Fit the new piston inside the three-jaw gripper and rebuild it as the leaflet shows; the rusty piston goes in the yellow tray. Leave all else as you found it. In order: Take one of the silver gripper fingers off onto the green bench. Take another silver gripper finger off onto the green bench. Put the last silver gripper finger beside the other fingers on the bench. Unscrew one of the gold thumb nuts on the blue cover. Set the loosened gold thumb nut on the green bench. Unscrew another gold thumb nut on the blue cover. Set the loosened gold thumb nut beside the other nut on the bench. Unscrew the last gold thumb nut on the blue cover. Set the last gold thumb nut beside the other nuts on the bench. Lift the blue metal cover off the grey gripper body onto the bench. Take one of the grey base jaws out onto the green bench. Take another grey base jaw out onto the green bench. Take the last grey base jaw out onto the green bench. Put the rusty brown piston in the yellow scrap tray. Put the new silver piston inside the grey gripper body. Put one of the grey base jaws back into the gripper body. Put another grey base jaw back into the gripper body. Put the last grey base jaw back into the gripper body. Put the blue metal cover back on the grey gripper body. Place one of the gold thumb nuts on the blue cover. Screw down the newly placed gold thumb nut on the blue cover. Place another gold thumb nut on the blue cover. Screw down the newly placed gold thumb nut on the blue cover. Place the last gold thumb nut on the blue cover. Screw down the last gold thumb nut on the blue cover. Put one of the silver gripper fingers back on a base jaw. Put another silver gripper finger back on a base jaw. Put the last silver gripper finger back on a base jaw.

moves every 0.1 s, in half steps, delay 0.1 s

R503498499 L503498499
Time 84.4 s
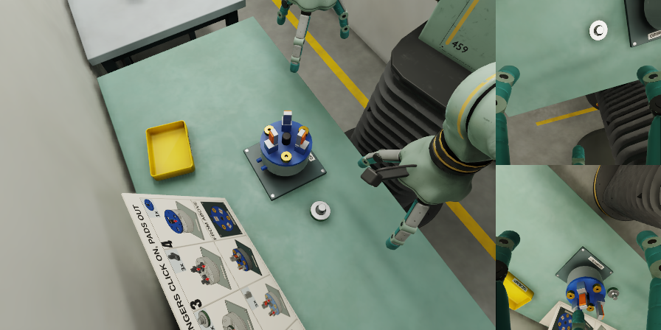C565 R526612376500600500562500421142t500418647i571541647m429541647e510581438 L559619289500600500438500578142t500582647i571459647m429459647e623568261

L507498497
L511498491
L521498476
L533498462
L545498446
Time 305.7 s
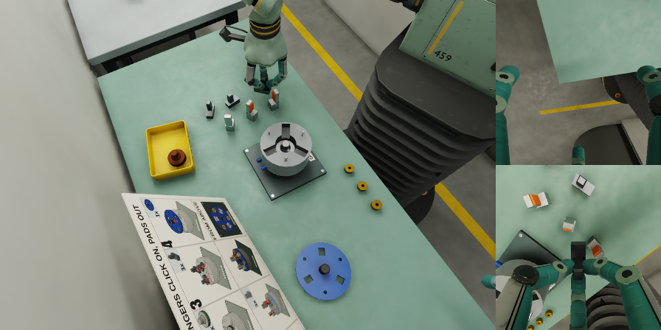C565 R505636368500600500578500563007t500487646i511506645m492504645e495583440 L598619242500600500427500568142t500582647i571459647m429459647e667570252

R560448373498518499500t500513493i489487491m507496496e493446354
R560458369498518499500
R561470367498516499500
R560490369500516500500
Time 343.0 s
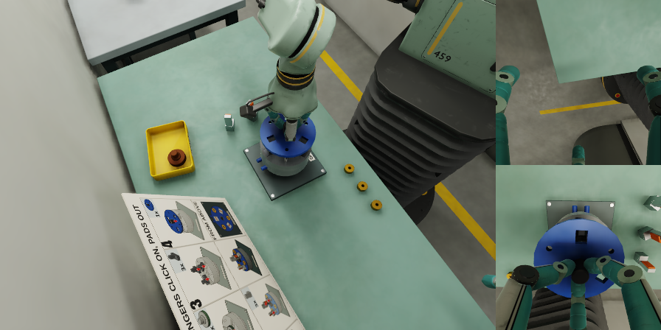C565 R515631332500600500504500600013t500487645i514508646m488507645e495570400 L598619242500600500427500568142t500582647i571459647m429459647e668570252

hold
R501498503
hold
hold
hold
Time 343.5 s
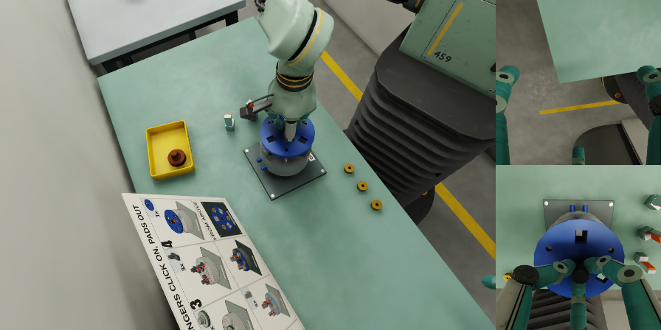C565 R515632333500600500504500600013t500487645i514508646m488507645e495570400 L599619242500600500427500568142t500582647i571459647m429459647e668570252

R502498501
R503498499
hold
hold
hold
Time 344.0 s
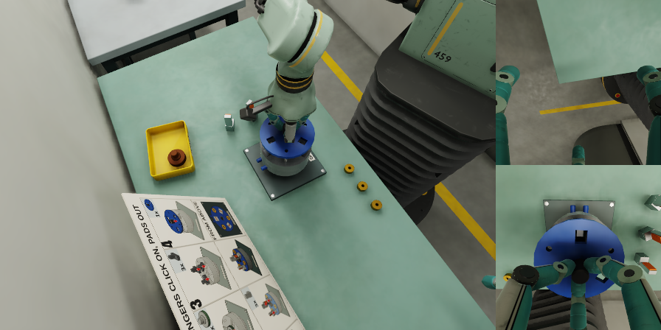C565 R515632332500600500504500600013t500487645i514508646m488507645e495570400 L599619242500600500427500568142t500582647i571459647m429459647e668570252

hold
R501498503499498502500t501526483m535484471
R501502503503494503500
R502504501504492506500
R502506501
R502508501
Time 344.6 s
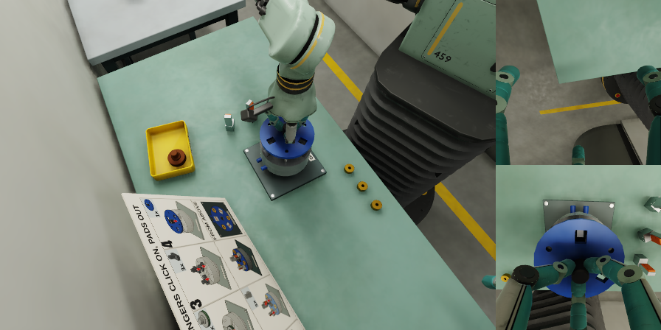C565 R515633332499600501502499600013t500487645i514508646m488507645e495570399 L599619242500600500427500568142t500582647i571459647m429459647e668570252

R501508503
R501510503
R501510503
R501510503
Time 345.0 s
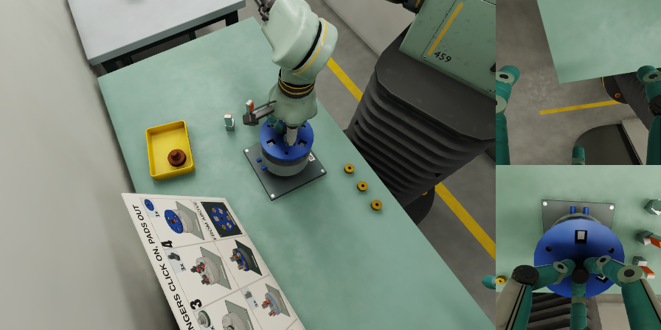C565 R515635332497600502501498600013t500487645i514508646m488507645e495571398 L599619241500600500427500568142t500582647i571459647m429459647e668570252

R501510503t501526483i463479467
R501512503
R501512503
R502512501
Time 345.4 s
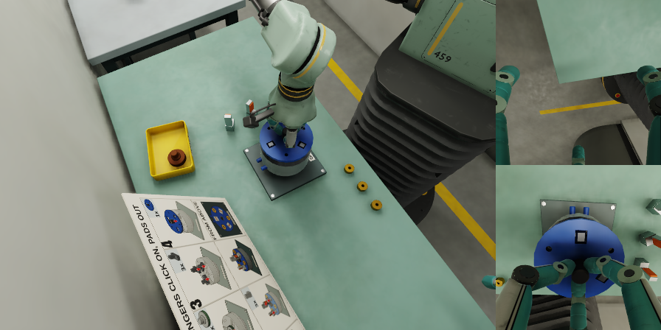C565 R515637332497600502501498600013t500487645i514508646m488507645e494572398 L599619242500600500427500568142t500582647i571459647m429459647e668570252

R502512501
R501512503
R501512503
R501510503
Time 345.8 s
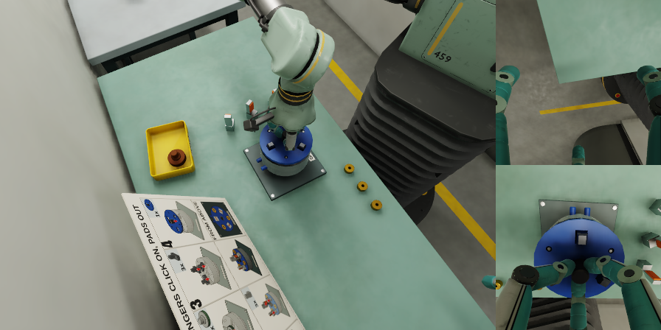C565 R515639332497600502501498600013t500487645i514508646m488507645e494573397 L599619242500600500427500568142t500582647i571459647m429459647e668570252

R501508503
hold
R501502503
R501500503
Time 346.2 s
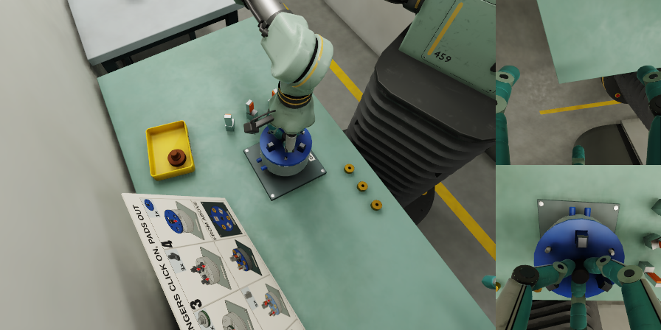C565 R515641332497600502501498600013t500487645i514508646m488507645e494575397 L599619242500600500427500568142t500582647i571459647m429459647e668570252

R501502503
Rt501525484m535485471
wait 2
Rt501515492i477487485m522491486
R501498503t500501499i497498499m502499499
Rt500499500i501500500m499501500
R501494503t500498500i502501500m498501500
R501484503t500497500i502501500m498502500
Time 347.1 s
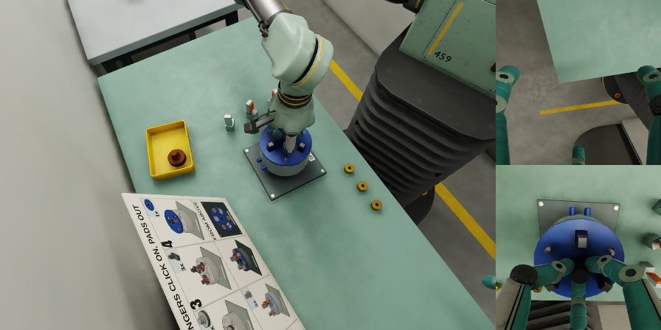C565 R515641332497600502501498600017t500485646i516509647m486508646e494575397 L599619242500600500427500568142t500582647i571459647m429459647e667570252

R504468501t500500499i499500500m501500500
R517448500498492499500t500493500i505503500m494503500
R536440496501482498500t500492501
R572456491501462498500t500492501m494503500
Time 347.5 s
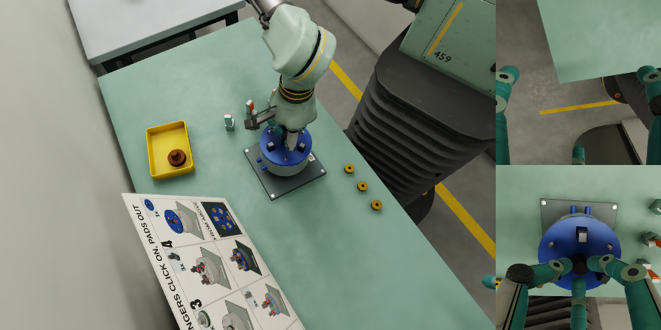C565 R516637332498600502499498600024t500481645i519511647m483510646e494573398 L598619242500600500427500568142t500582647i571459647m429459647e668570252

R606486484501446498500m496502501
R627520481499436497500
R633544482499432497500
R629566482500430496500
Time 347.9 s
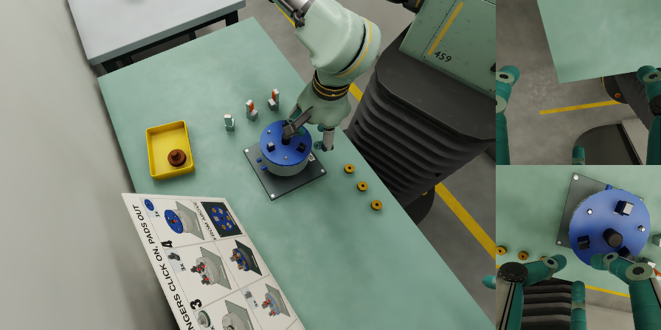C565 R531635329498600501472498596034t500475646i522512647m478512647e497569391 L599619242500600500427500568142t500582647i571459647m429459647e668570252

R619580485500430496500
R603598487500430496500
R585608491497432497500
R558604494497442497500
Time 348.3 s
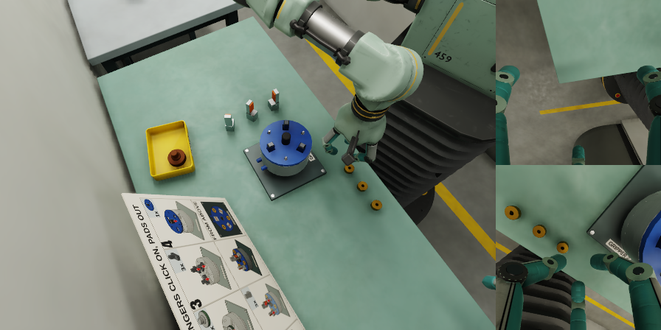C565 R549648326499600501438499578034t500475646i522512647m478512647e500575376 L599619241500600500427500568142t500582647i571459647m429459647e667570252

R535590498499454497500
R517560500498470499500
hold
hold
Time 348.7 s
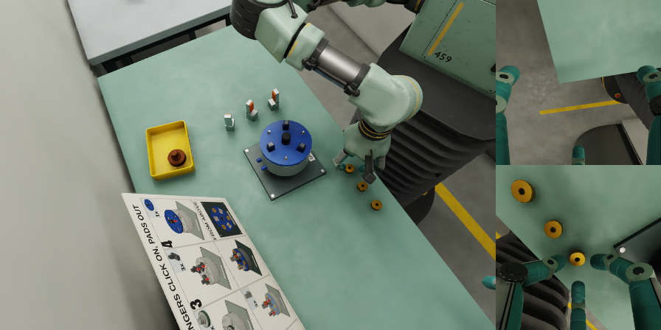C565 R555661326500600500421500561034t500475646i522512647m478512647e502584367 L599619241500600500427500568142t500582647i571459647m429459647e667570252

hold
hold
hold
R500512504
R500528504
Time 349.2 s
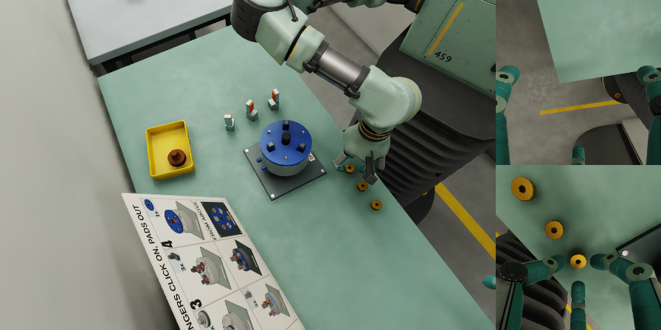C565 R555662326500600500420500560034t500475646i522512647m478512647e502585367 L599619241500600500427500568142t500582647i571459647m429459647e668570252

R500538504
R500538504
R499526504
hold
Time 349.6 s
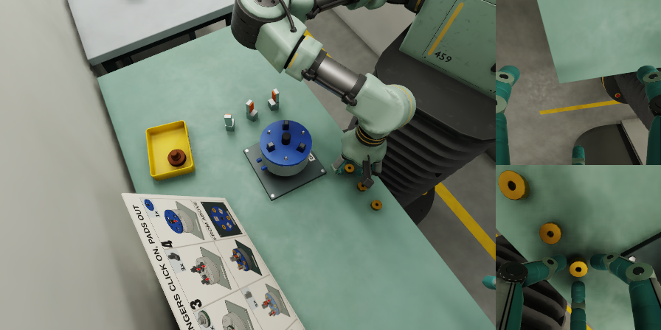C565 R556668326500600500420500560034t500475646i522512647m478512647e502588366 L599619241500600500427500568142t500582647i571459647m429459647e668570252

hold
R501500503t500503501i496498500m504498500
R501498503t500504501i495497500m505498500
Rt500505500m505497500
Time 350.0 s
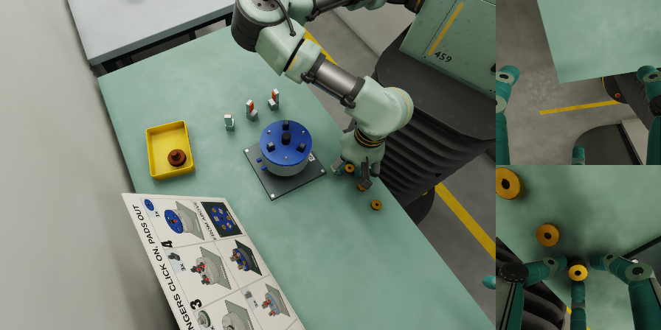C565 R555669326500600500420500560031t500476647i520512647m480512647e502590366 L599619241500600500427500568142t500582647i571459647m429459647e668570252

Rt500506500i495497500m505497500
Rt500506500i495497500m505497500
Rt500505500i495497500m505497500
Rt500503499i497498499m503498499
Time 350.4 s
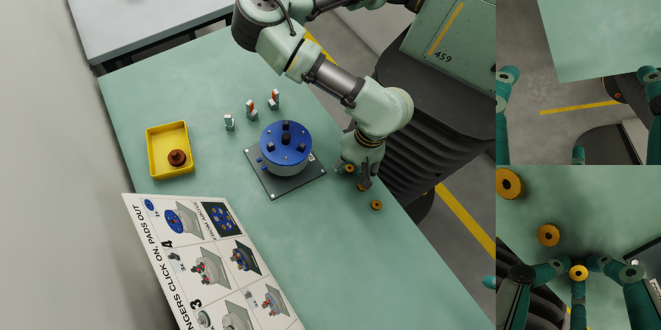C565 R555669326500600500420500560021t500482648i516509648m484509647e502590366 L599619241500600500427500568142t500582647i571459647m429459647e668570252

Rt500507496i492495495m508495495
Rt500511494i487492492m513492492
Rt500512494i485491491m514492491
Ri486492492m514492492
R501496503
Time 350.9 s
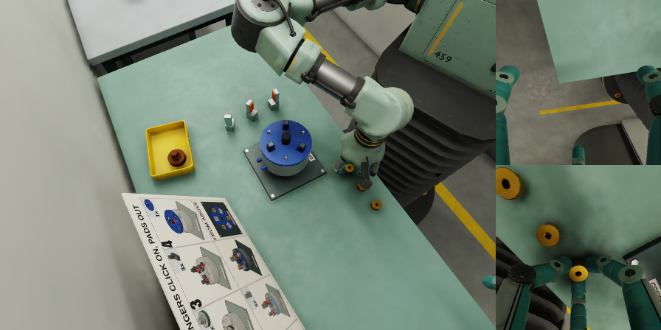C565 R555669326500600500420500560018t500483647i515509647m486509646e502590366 L599619241500600500427500568142t500582647i571459647m429459647e668570252

R499484502500498500500m513492493
R499468504500492500500
R492444504500476500500
R483424506500458500500
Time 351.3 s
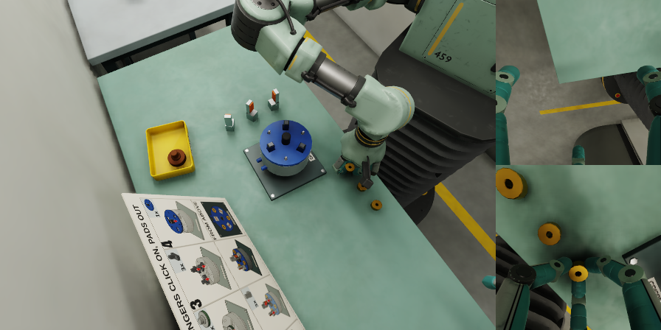C565 R555668326500600500419500559018t500483647i515509646m486509646e502588366 L599619241500600500427500568142t500582647i571459647m429459647e668570252

R465404513500438500500
R449392517500424500500
R430390523501416498500
R418394525501412498500
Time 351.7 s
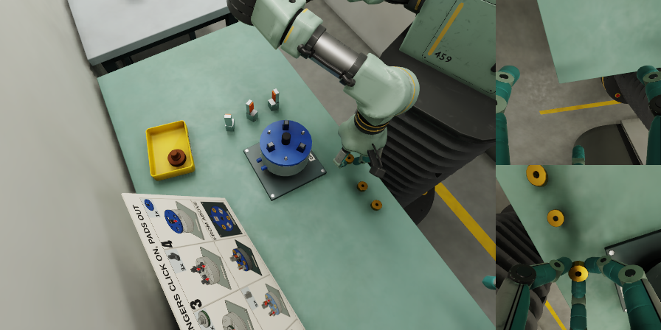C565 R551655327499600500406500535018t500483647i515509646m486509646e501577372 L599619241500600500427500568142t500582647i571459647m429459647e668570252

R406402529500412500500
R397410530500410500500
R390420531500410500500
R385428534500410500500
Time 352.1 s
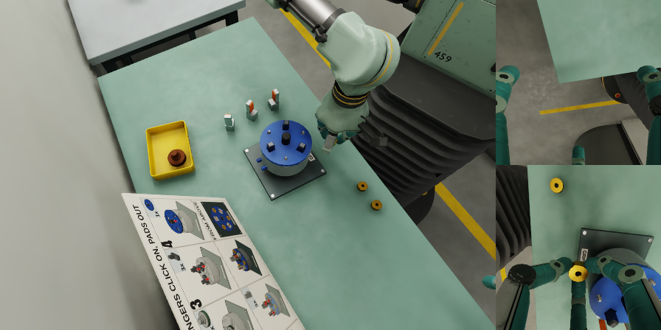C565 R537639331500600500401500488018t500483647i515509646m486509646e499567388 L599619241500600500427500568142t500582647i571459647m429459647e668570252

R380442536500410500500
R378458535500410500500
R385492534501412503500
R401524529501418503500
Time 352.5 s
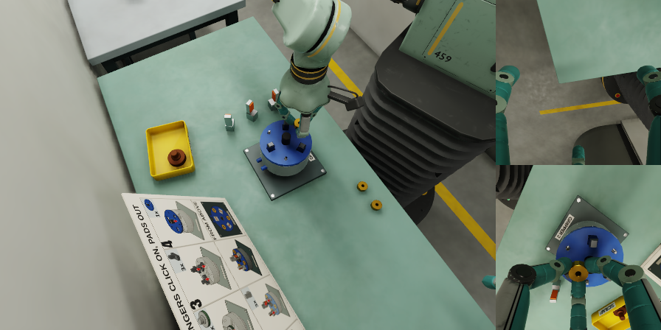C565 R516629336501600500421500439018t500483647i515509646m486509646e497563405 L599619242500600500427500568142t500582647i571459647m429459647e668570252

R435548520501438503500
R463556512
R487542506
R497522503500494500500
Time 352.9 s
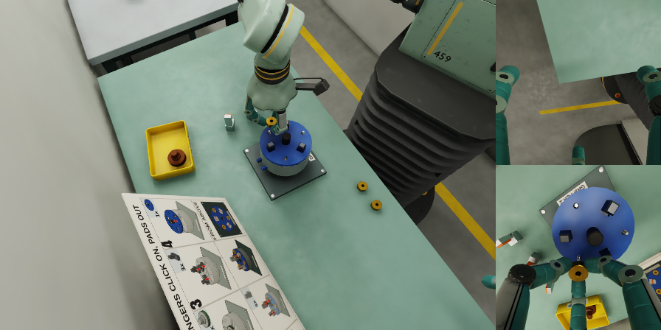C565 R505636339500600500444500417018t500483647i515509646m486508646e495568408 L598619242500600500427500568142t500582647i571459647m429459647e667570252

hold
hold
hold
hold
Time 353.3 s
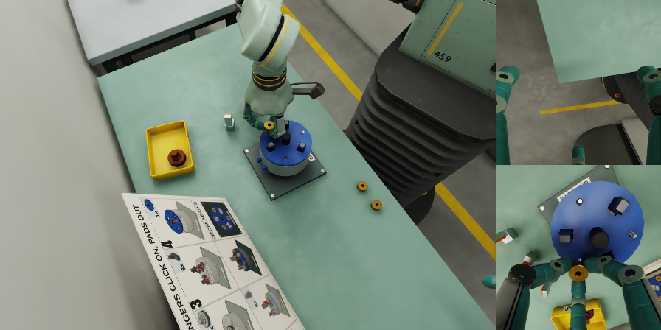C565 R505638339500600500445500416018t500483647i515509646m486508646e495569408 L599619242500600500427500568142t500582647i571459647m429459647e668570252

R502500501499500502500i487491493m512491493
R502502501499500504500
R500506500498500506500
R500508500
R500510500
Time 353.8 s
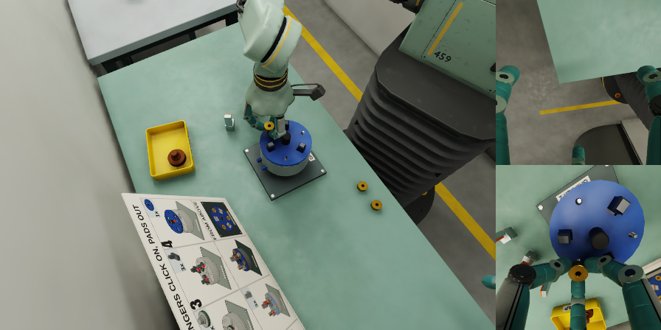C565 R505639339499600500445499416018t500483647i515508646m485508646e495569408 L599619242500600500427500568142t500582647i571459647m429459647e668570252

R502510501
R501508503
R501506503
R501506503
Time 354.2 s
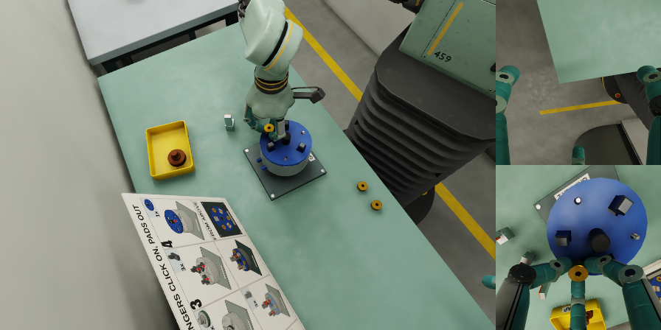C565 R505641339498600499445498416018t500483647i515508646m485508646e494570408 L599619242500600500427500568142t500582647i571459647m429459647e668570252

hold
R499504502
R499502502
hold
R499502502
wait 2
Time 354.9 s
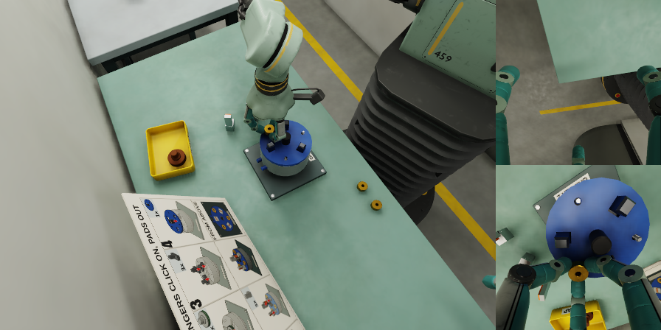C565 R505642339498600499445498416019t500482647i515508647m485508646e494570408 L599619242500600500427500568142t500582647i571459647m429459647e667570252

Rt500506498i493496497m506496497
R499500502t500501500i499500500m501500500
R499496502t500499500i501501500m499501500
R501492503
R501482503501500498500t500499500i501500500m499500500
R503472503501500496500i501500500m499500500
R503472503501496496500t500499499
R503480503501492498500i500500499
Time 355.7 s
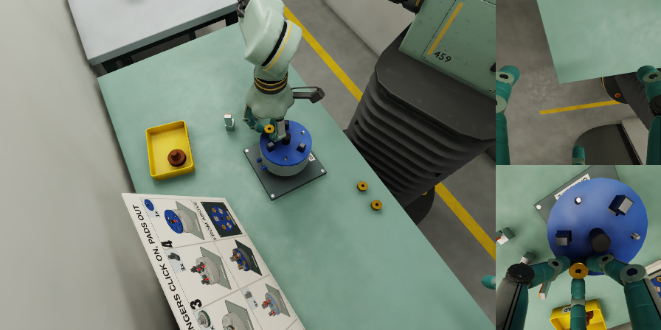C565 R505640339499600500445499416023t500480647i517510647m484509647e494569408 L598619242500600500427500568142t500582647i571459647m429459647e667570252

R501490503501488498500m499501500
R501496503500486500500t500505500i495498500m504498500
R502498501500486500500t500504500i496498500
R502498501500484500500t500504500i496498500m505498500
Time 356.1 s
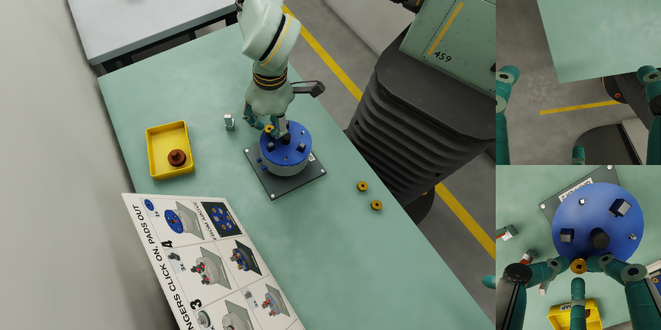C565 R505638339500600500450500414022t500480646i517509646m484509647e495568408 L599619242500600500427500568142t500582647i571459647m429459647e668570252

R502504501500478500500t500505500i496498500m504498500e503492493
R501508503500478500500t500502499i497498498m503498498e515466489
R501508503500522500500t500506498i492496496m507496496e517462489
R500508504500576500500t500501500i498499499m502499499e512472492
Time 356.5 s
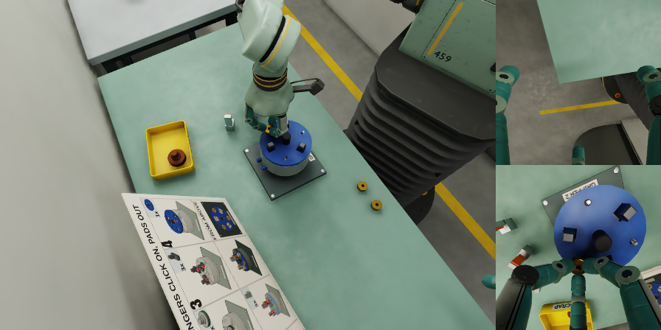C565 R505638339500600500460500408012t500486646i512507646m488506646e496564407 L599619242500600500427500568142t500582647i571459647m429459647e668570252

R502506505500622500500t500504499i494497498m507497498e505490493
R502506505500644500500t500506498i489494495m511494495
R502506505501652498500t500507496i487493493m513493493
R503506503501656498500
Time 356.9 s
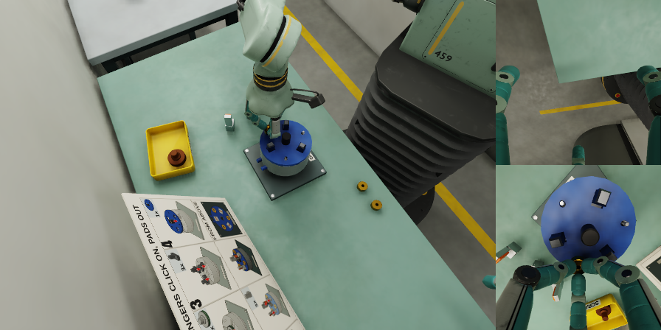C565 R505638339499600500421499438010t500488645i512506646m489507646e497563407 L599619242500600500427500568142t500582647i571459647m429459647e667570252

R503508503499656497500i487494493
R503506503500656500500
R503506503500656500500e495510496
R503506503501656498500
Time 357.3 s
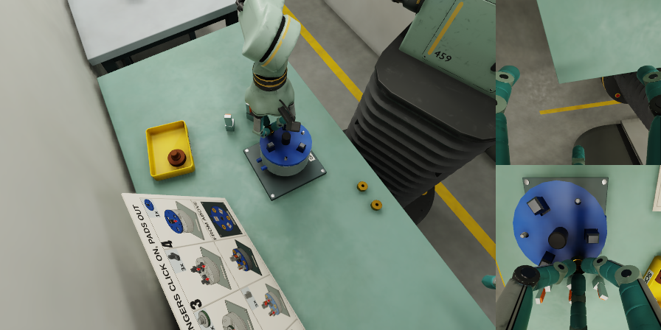C565 R505638339500600500401500516010t500488645i512505646m489507646e497564407 L599619242500600500427500568142t500582647i571459647m429459647e667570252

R501506503501658498500
R501506503499658497500
R501506503500658500500e496508499
R501506503500656500500
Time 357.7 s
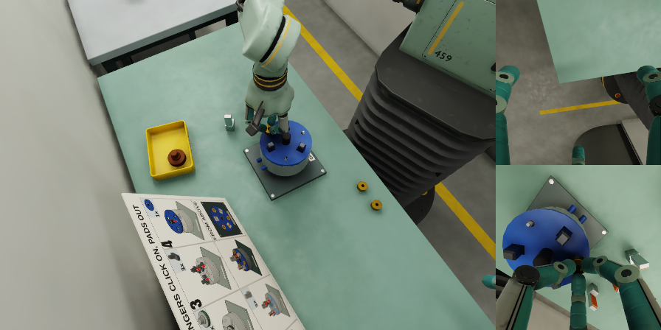C565 R505638339500600500446500584010t500488645i512505646m489506646e496565407 L599619242500600500427500568142t500582647i571459647m429459647e667570252

R502506501500656500500
R502506501500656500500
R499506502500656500500
R499506502500656500500e495512496
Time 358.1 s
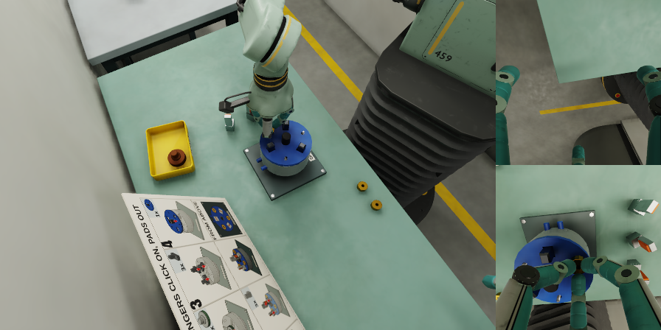C565 R505638339500600500526500597010t500488645i512505646m489506646e496566407 L599619242500600500427500568142t500582647i571459647m429459647e667570252

R499506502500658500500
R499506502498658499500
R499506504498658499500
R499506504500656500500e494512498
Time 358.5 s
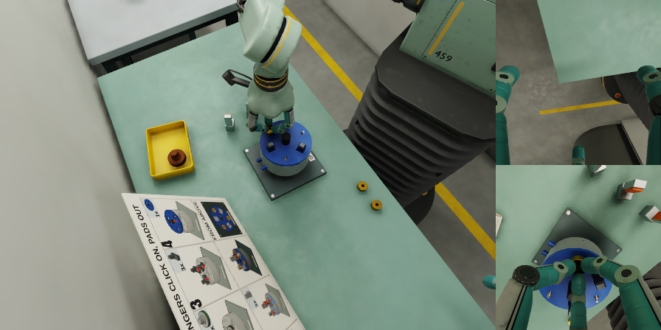C565 R506638339500600500589500546010t500488645i512505646m489506646e495567407 L599619242500600500427500568142t500582647i571459647m429459647e667570252

R499506504500656500500
R499506504500658500500
R499506504500658500500
R500506504500658500500
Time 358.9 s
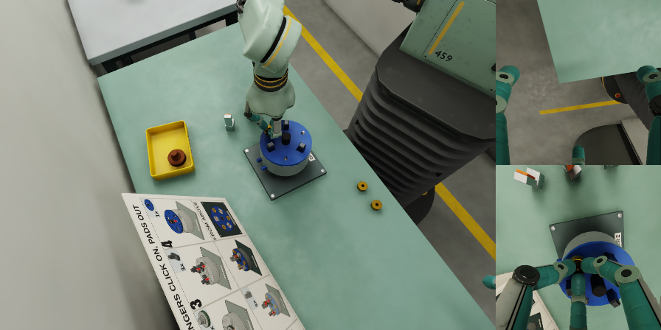C565 R506638339500600500594500465010t500488645i512505646m489506646e495568408 L599619241500600500427500568142t500582647i571459647m429459647e667570252

R500506504501656498500e495514496
R500506504501650498500
R500506504501610498500
R500506504500566500500
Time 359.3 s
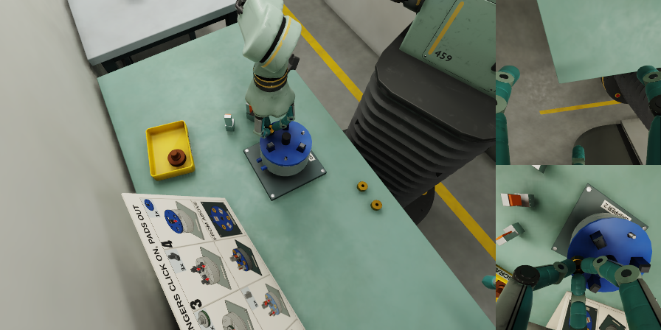C565 R505639338500600499538500407010t500488645i512505646m489506646e494570408 L599619241500600500427500568142t500582647i571459647m429459647e667570252

hold
hold
hold
hold
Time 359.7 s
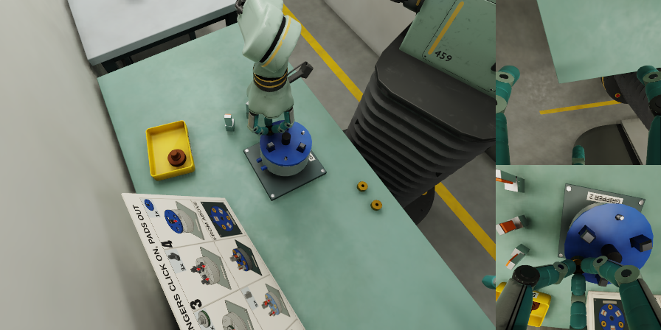C565 R505639338500600499511499401010t500488645i512505646m489506646e494571408 L599619242500600500427500568142t500582647i571459647m429459647e668570252

R502502505503486499500m512493493
R502496505503468499500t500504498i492497496m508495496
R502496505502430501500t500497500i499501499m500500499
R500496504500398500500t500492501i505504500m495504500
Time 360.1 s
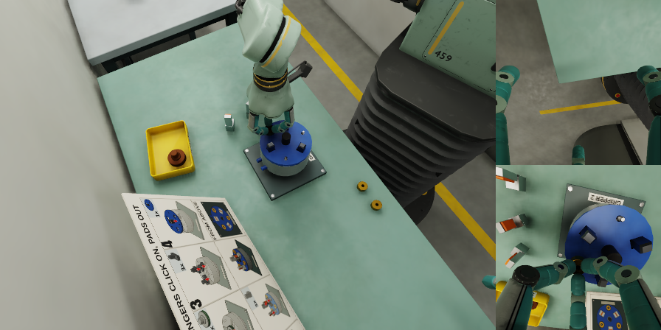C565 R505639338500600500516500401010t500488645i512506646m489506646e494570408 L599619241500600500427500568142t500582647i571459647m429459647e668570252

R500496504500372500500t500491502i506504501m494505501
R500496504500360500500i506503501m494505501
R501496503500354500500m497502501e507486494
R502498501500354500500
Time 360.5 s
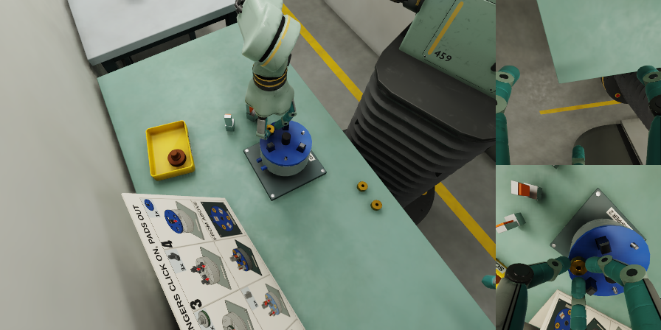C565 R505638339500600500569500428023t500480647i516510646m484510647e494570408 L599619242500600500427500568142t500582647i571459647m429459647e668570252

R502498501500354500500
R502498501500354500500
R501496503500352500500
R501498503499352502500
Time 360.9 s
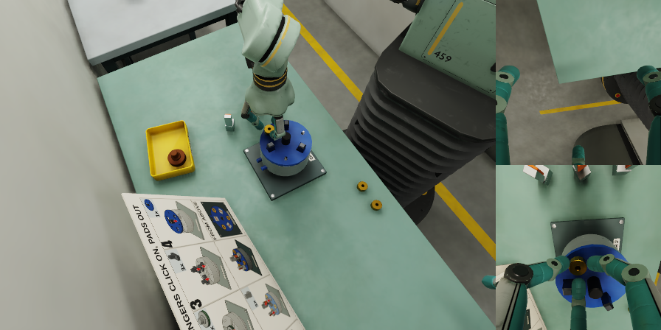C565 R505638339500600500600500498025t500479647i518510647m482511647e495568408 L599619242500600500427500568142t500582647i571459647m429459647e668570252

R501498503499352502500
R501498503500354500500e504490495
R501498503500354500500
R501498503500354500500
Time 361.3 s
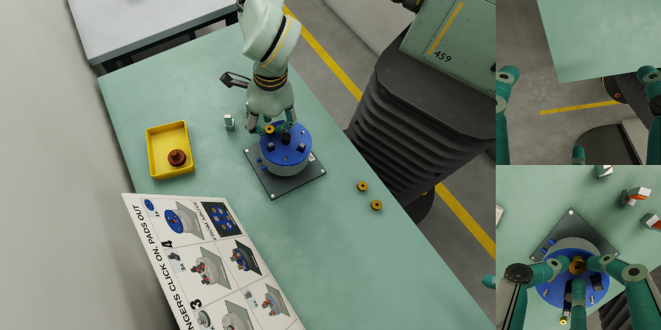C565 R505638339500600500564500577025t500479647i518510647m482511647e496566408 L599619242500600500427500568142t500582647i571459647m429459647e668570252

R502496501500354500500
R502498501500352500500
R501498503500352500500
R501498503500352500500
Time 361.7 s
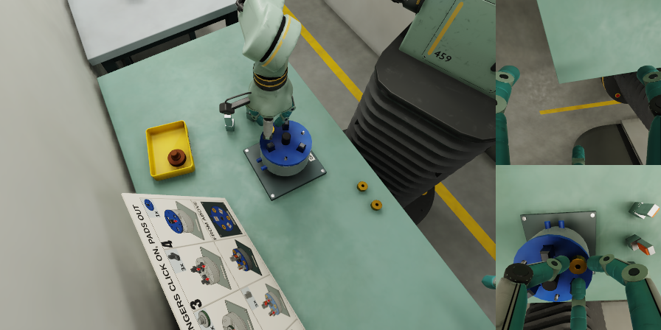C565 R505638339500600500501500600025t500479647i518510647m482511647e496565408 L599619242500600500427500568142t500582647i571459647m429459647e668570252

R501498503500354500500e504492495
R501498503500354500500
R502498501500354500500
R502496501500354500500
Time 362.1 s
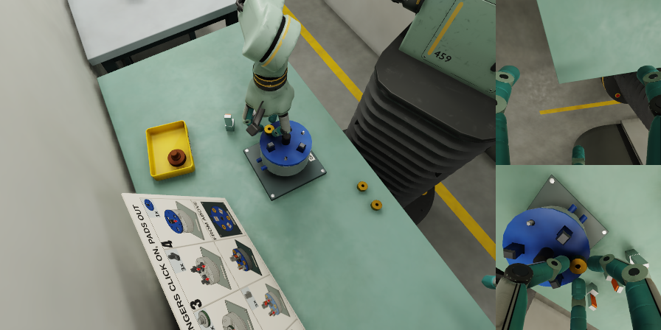C565 R505638339500600500423500563025t500479647i518510647m482511647e497564408 L599619242500600500427500568142t500582647i571459647m429459647e668570252

R502496501500354500500
R499496502500354500500
R499498502500352500500
R501498503500352500500t500505500i496498500m504497500e502494494
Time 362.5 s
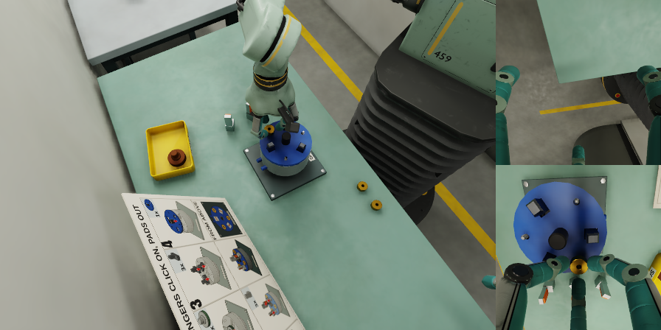C565 R505638339500600500400500500025t500479647i518510647m482511647e497564407 L599619242500600500427500568142t500582647i571459647m429459647e668570252

R501498503500352500500t500506500i496497500m505497500
R501498503500358500500i496497500m505497500
R502504501500382500500t500505500i495497500m504497500
R502508501500422500500t500503498i496498498m505497497
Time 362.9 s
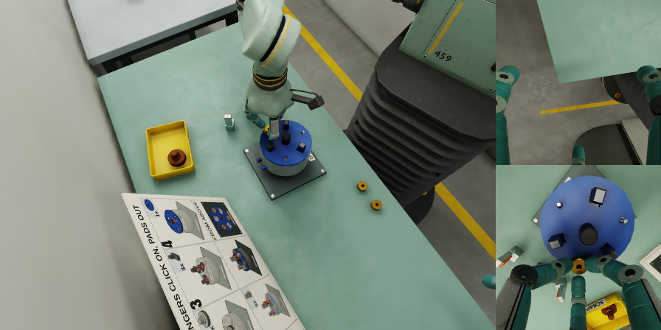C565 R505638339500600500430500429016t500485647i514508647m486508647e497563407 L599619242500600500427500568142t500582647i571459647m429459647e668570252

R501508503500496500500t500502500i497499500m502499500
R501508503500566500500t500504499i496497498m506498498
R501506503501618498500t500507497i491495495m511495495e498506495
R501508503501644498500t500510495i487493492m514492492
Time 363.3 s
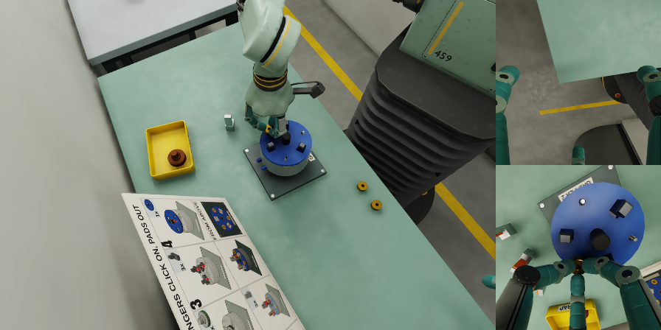C565 R505638339500600500445499416011t500488646i512507647m488506647e497563407 L599619242500600500427500568142t500582647i571459647m429459647e668570252

R501508503501652498500t500508496i488494493
R503508503500656500500i487494493
R503508503500658500500
R501508503500658500500
